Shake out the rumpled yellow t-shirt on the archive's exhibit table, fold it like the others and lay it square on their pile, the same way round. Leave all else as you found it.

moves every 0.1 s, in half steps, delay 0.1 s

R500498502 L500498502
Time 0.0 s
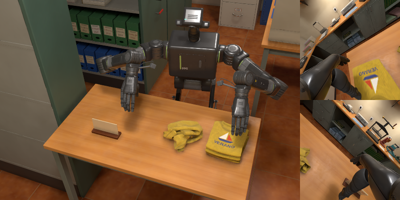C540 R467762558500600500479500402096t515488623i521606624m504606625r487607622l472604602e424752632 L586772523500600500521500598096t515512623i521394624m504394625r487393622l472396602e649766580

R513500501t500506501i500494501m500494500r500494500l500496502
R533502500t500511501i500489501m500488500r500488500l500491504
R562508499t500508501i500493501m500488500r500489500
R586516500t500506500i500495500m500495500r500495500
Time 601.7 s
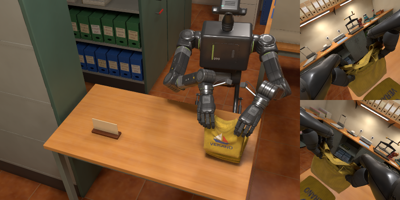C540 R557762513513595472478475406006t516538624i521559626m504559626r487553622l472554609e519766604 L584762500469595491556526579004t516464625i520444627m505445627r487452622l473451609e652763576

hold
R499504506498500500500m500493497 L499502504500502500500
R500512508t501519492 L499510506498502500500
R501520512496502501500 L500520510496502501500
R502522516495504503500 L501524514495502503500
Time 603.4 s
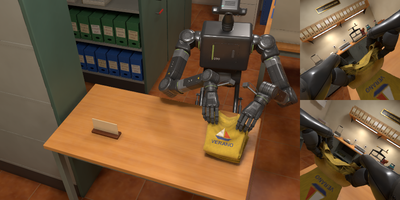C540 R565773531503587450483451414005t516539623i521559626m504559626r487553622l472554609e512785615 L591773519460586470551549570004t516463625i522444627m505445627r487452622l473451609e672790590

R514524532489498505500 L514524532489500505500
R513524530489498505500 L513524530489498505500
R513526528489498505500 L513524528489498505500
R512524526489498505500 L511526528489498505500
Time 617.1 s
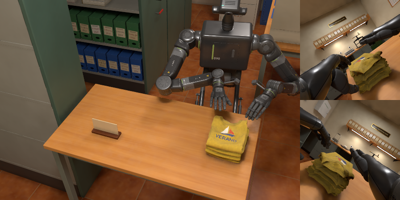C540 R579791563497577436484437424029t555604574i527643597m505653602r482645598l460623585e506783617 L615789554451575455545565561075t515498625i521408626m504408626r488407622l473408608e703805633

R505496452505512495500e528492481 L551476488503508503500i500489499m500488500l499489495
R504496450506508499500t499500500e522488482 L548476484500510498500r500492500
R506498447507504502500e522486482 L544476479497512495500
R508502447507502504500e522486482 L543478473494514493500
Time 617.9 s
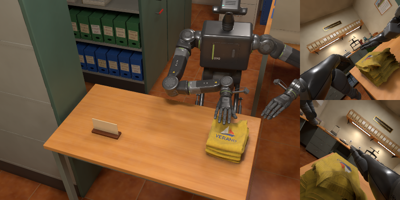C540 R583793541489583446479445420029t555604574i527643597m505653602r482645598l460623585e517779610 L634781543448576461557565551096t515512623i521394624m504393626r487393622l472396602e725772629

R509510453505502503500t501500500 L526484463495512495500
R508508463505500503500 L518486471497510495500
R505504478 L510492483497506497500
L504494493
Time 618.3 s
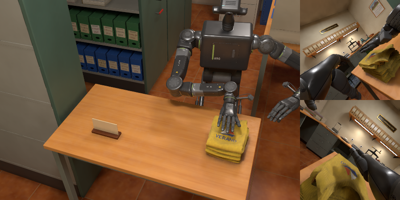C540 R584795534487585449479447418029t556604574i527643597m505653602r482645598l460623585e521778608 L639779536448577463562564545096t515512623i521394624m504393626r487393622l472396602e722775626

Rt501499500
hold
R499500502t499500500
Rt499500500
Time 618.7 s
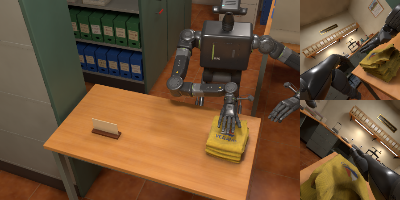C540 R584795533487585449479447418030t556603574i527643597m505653602r482645598l460623585e522778608 L639779536448577462562564545096t515512623i521394624m504393626r487393622l472396602e722776625

hold
hold
R497498503
hold
hold
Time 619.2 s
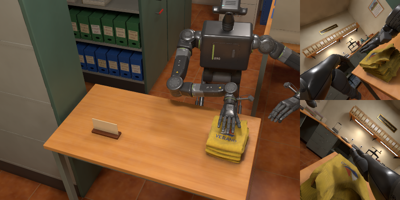C540 R584795533487585449479447418030t555604574i527643597m505653602r482645598l460623585e522778608 L639779536448577462562564545096t515512623i521394624m504393626r487393622l472396602e722776625

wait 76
R499506502
R499514502
R499520502
R499520502
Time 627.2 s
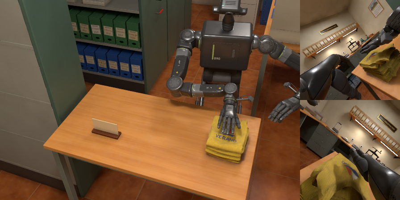C540 R584797533487585449479447418030t555604574i527643597m505653602r482645598l460623585e522779608 L639779536448577462562564545096t515512623i521394624m504393626r487393622l472396602e722776625

R499518502
R499518502
hold
hold
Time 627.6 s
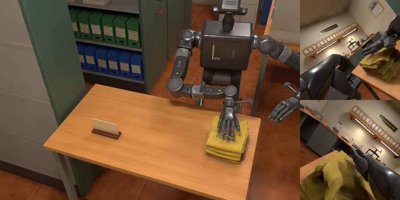C540 R584801533487585449479447418030t555604574i527643597m505653602r482645598l460623585e522781609 L639779536448577462562564545096t515512623i521394624m504393626r487393622l472396602e722776625

R498498500
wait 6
R499498502
R499502502
R499506502e501496498
R499508502
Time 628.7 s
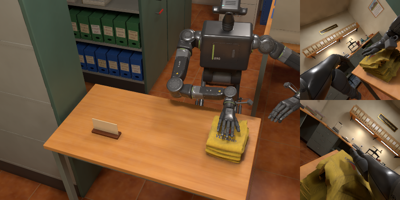C540 R584802533487585449479447418030t555604574i527643597m505653602r482645598l460623585e522781609 L639779536448577462562564545096t515512623i521394624m504393626r487393622l472396602e722776625

R499506502
R499508502
R499508502
R499508502
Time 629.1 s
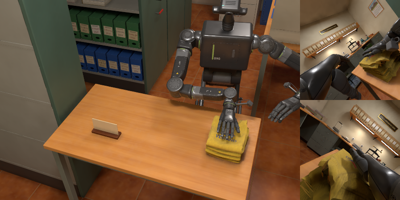C540 R584804533487585449479447418030t555604574i527643597m505653602r482645598l460623585e522781609 L639779536448577462562564545096t515512623i521394624m504393626r487393622l472396602e722776625

R499508502
R500508502
R500508502
R500506502
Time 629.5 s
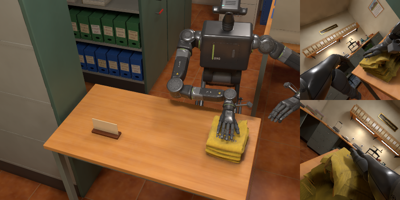C540 R584806533487585449479447418030t555604574i527643597m505653602r482645598l460623585e522782610 L639779536448577462562564545096t515512623i521394624m504393626r487393622l472396602e722776625

R499508502
R499508502
R498508500
R498506500
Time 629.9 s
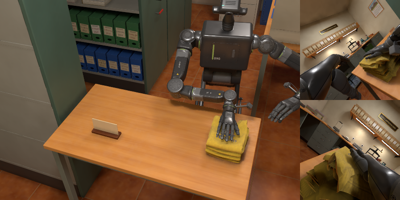C540 R584808533487585449479447418030t555604574i527643597m505653602r482645598l460623585e522783610 L639779536448577462562564545096t515512623i521394624m504393626r487393622l472396602e722776625

R499506502
R499508502
R499508502
R499508502
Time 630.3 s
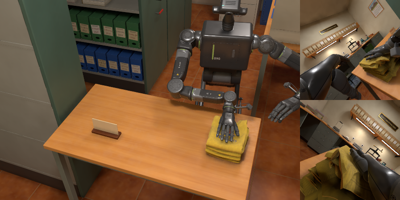C540 R584810533487585449479447418030t555604574i527643597m505653602r482645598l460623585e522784611 L639779536448577462562564545096t515512623i521394624m504393626r487393622l472396602e722776625

R499508502
R499508502
R499508502
R499508502
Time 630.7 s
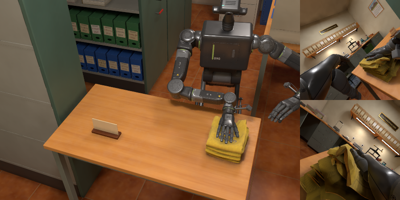C540 R584812533487585449479447418030t555604574i527643597m505653602r482645598l460623585e523785611 L639779536448577462562564545096t515512623i521394624m504393626r487393622l472396602e722776625

R499508502
R498508500
R498508500
hold
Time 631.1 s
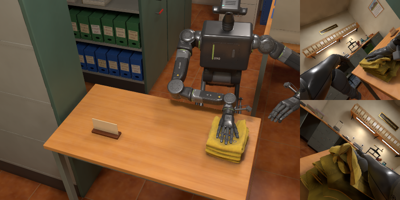C540 R584813533487585449479447418030t555604574i527643597m505653602r482645598l460623585e523786612 L639779536448577462562564545096t515512623i521394624m504393626r487393622l472396602e722776625

hold
R498498500
hold
hold
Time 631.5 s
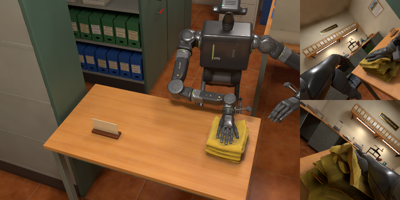C540 R584813533488585449479447418029t555604574i527643597m505653602r482645598l460623585e523786612 L639779536448577462562564545096t515512623i521394624m504393626r487393622l472396602e722776625

hold
Rt499500500
Rt498501500
Rt497501500
Rt496501500
Rt498500500
Rt498500501
Rt498501501
hold
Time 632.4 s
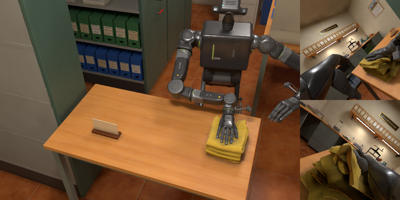C540 R584813533488585449479447418028t551605574i527643597m505653602r482645598l460623585e523786612 L639779536448577462562564545096t515512623i521394624m504393626r487393622l472396602e722776625

Rt499500500
R497500503t501499500
Rt502499500
Rt501500500
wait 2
Rt501500500
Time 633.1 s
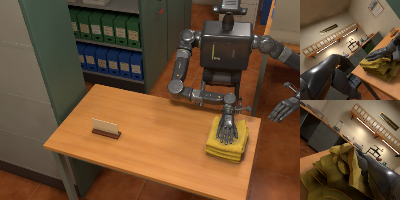C540 R584813533487585449479447418028t552605574i527643597m505653602r482645598l460623585e523786612 L639779536448577462562564545096t515512623i521394624m504393626r487393622l472396602e722776625

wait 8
Rt500499500
Rt501499500
hold
Rt500501500
Rt498501500
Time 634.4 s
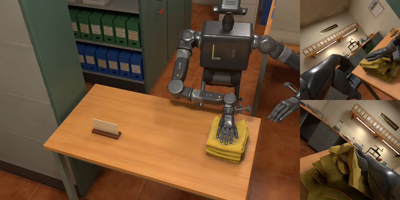C540 R584813533487585449479447418029t553605574i527643597m505653602r482645598l460623585e523786612 L639779536448577462562564545096t515512623i521394624m504393626r487393622l472396602e722776625

Rt499500500
hold
hold
hold
Rt499500500
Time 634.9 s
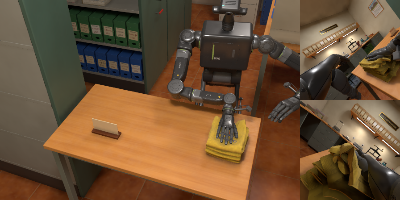C540 R584813533487585449479447418028t550605574i527643597m505653602r482645598l460623585e523786612 L639779536448577462562564545096t515512623i521394624m504393626r487393622l472396602e722776625

hold
Rt499501500
Rt499501500
hold
Rt501499500
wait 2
Rt500500501
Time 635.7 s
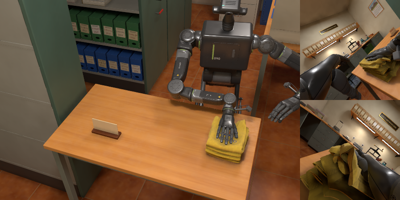C540 R584813533487585449479447418028t550605574i527643597m505653602r482645598l460623585e523786612 L639779536448577462562564545096t515512623i521394624m504393626r487393622l472396602e722776625

Rt499501501
Rt499500501
Rt500499500
Rt500499500
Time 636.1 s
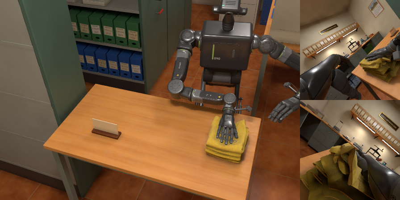C540 R584813533487585449479447418028t550605575i527643597m505653602r482645598l460623585e523786612 L639779536448577462562564545096t515512623i521394624m504393626r487393622l472396602e722776625

Rt502499500
hold
Rt501500500
Rt499501500
hold
Rt500500499
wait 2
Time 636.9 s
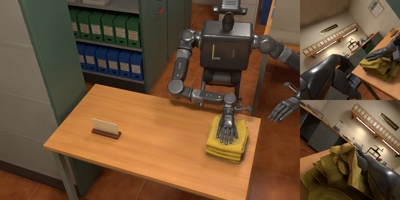C540 R584813533487585449479447418028t551605574i527643597m505653602r482645598l460623585e523786612 L639779536448577462562564545096t515512623i521394624m504393626r487393622l472396602e722776625

Rt500500501
Rt499501501
Rt499500501
Rt500499500
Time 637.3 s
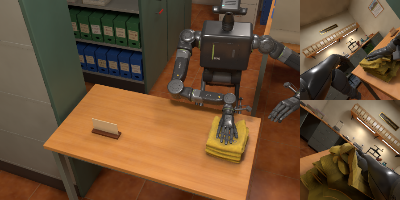C540 R584813533487585449479447418028t551606574i527643597m505653602r482645598l460623585e523786612 L639779536448577462562564545096t515512623i521394624m504393626r487393622l472396602e722776625

Rt500499500
Rt503499500
Rt502500500
Rt501500500
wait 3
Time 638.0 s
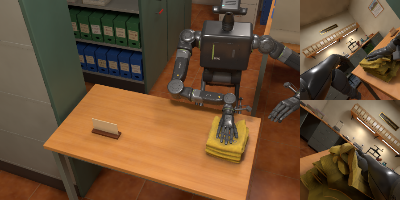C540 R584813533487585449479447418028t551605574i527643597m505653602r482645598l460623585e523786612 L639779536448577462562564545096t515512623i521394624m504393626r487393622l472396602e722776625

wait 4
R498498500
R499490502
R499476502
R499460502
R499446502t501500500
R497440503t503499500
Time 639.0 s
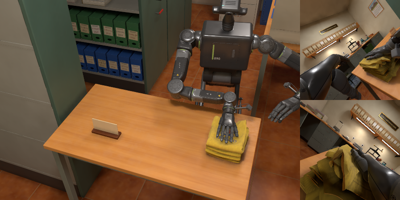C540 R584809533487585449479447418028t552605574i527643597m505653602r482645598l460623585e522785611 L639779536448577462562564545096t515512623i521394624m504393626r487393622l472396602e722776625

R491438506500498502500t504499500e489470488
R481436515499496502500e473468492
R471438524500494500500
R462448530500492500500
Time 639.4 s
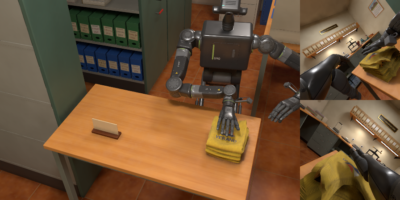C540 R583798534487585448481447418029t555604574i527643597m505653602r482645598l460623585e520779609 L639779536448577462562564545096t515512623i521394624m504393626r487393622l472396602e722776625

R456454531500490500500
R455466534500490500500
R457472533498488500500
R457478533498486500500e438486531
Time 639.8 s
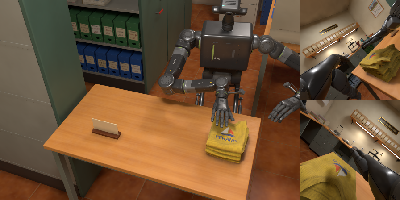C540 R574788540491585447486447417029t556604574i527643597m505653602r482645598l460623585e507776613 L639779536448577462562564545096t515512623i521394624m504393626r487393622l472396602e722776625

R454480532498486500500e433484537
R450480533500486498500e432484541
R451482535500486498500e433488545
R449484535498486500500e434486551
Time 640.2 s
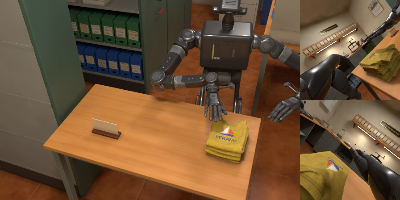C540 R566785546496584446495446416029t556604574i527643597m505653602r482645598l460623585e493773621 L639779536448577462562564545096t515512623i521394624m504393626r487393622l472396602e722776625

R447484535498486500500e434482557
R445486538498486500500e433480563
R443486538498486499500
R441488539498486499500
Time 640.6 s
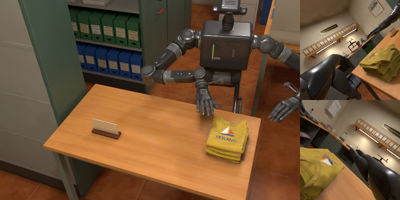C540 R556782553501583444503444417029t556604574i527643597m505653602r482645598l460623585e480770633 L639779536448577462562564545096t515512623i521394624m504393626r487393622l472396602e722776625

R440488539500486500500
R438490542500484500500
R436492542498486500500
R438494542498486499500
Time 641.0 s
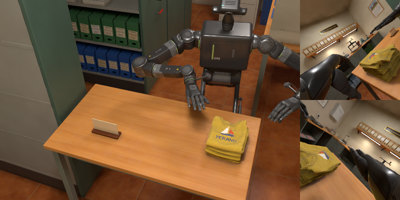C540 R546780559506583444510444418029t556604574i527643597m505653602r482645598l460623585e472766646 L639779536448577462562564545096t515512623i521394624m504393626r487393622l472396602e722776625

R441496539498488499500
R452496530500490500500
R464498523500492500500
R480498513
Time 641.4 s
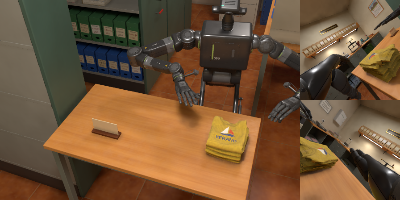C540 R534780567511582444517443420029t556604574i527643597m505653602r482645598l460623585e464759666 L639778536448577462562564545096t515512623i521394624m504393626r487393622l472396602e722776625

hold
hold
hold
hold
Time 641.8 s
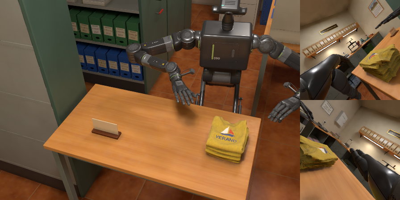C540 R533780568512582444518443420029t556604574i527643597m505653602r482645598l460623585e463758668 L639779536448577462562564545096t515512623i521394624m504393626r487393622l472396602e722776625

R500498500
hold
hold
R500498500
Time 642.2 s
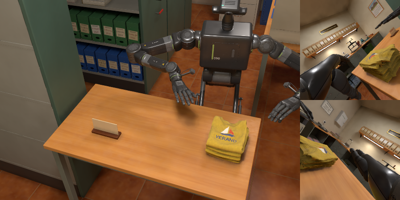C540 R533780568512582444518443420029t556604574i527643597m505653602r482645598l460623585e463758668 L639779536448577462562564545096t515512623i521394624m504393626r487393622l472396602e722776625

hold
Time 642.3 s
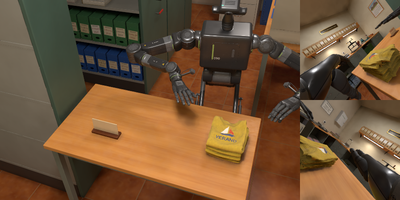C540 R533780568512582444518443420029t556604574i527643597m505653602r482645598l460623585e463758668 L639779536448577462562564545096t515512623i521394624m504393626r487393622l472396602e722776625

hold
hold
hold
hold
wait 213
done
